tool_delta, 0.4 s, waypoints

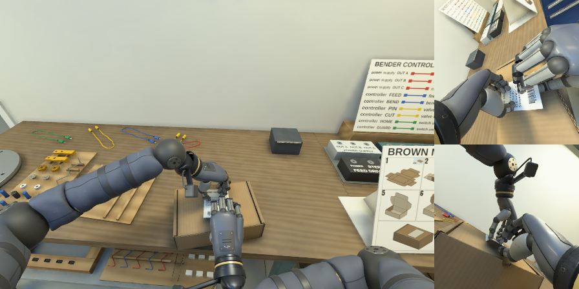R 0 473 318, -7 53 85, -1 -85 53, 25, tips 14 24 125, 21 64 126, 4 64 125, -12 64 122, -27 67 109. L -8 487 383, -1 100 5, -92 1 -39, 27, tips 16 -26 124, 22 -68 125, 4 -69 125, -12 -70 122, -27 -72 109. Base. Camera 1457, 0 61 79, 100 0 0

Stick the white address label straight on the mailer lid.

R501501487500500500487t500504499i500500500m500500500r500500500l500500500 L498502507498500500505t498502501i499495501m500500500l500500500 B500500500
